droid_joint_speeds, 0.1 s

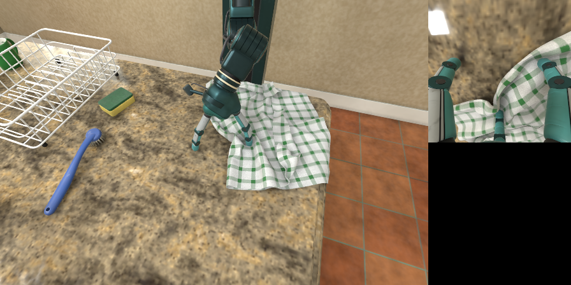R joints -18 38 82 -32 -91 -136, 601 108 17, 3 -2 -100, -83 56 -3, 148, tips 0 -84 152, 72 41 153, -72 42 153. Torso joints 675. Camera 988 247 498, -57 -24 -79, -34 94 -4

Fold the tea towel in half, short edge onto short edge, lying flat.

[0.08, -0.12, 0.24, 0.31, 0.11, -0.45, 0.00, 0.000, 0.000, 0.000, 0.000, 0.000, 0.000, 0.000, 0.000, 0.000, 0.000]
